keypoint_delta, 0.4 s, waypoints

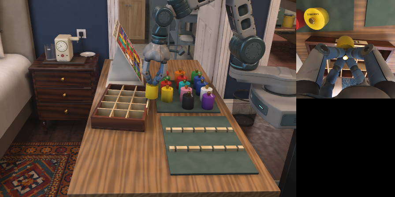R 29 449 1120, -11 99 -1, -71 -8 -70, 8, tips 0 -15 156, 14 0 156, 0 12 156, -13 0 156. Base. Camera 585, 1 43 90, 100 -2 0

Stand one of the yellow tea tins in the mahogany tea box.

R348500487498500495508502509t500508495i486499491m500488493r514499493 B500500500
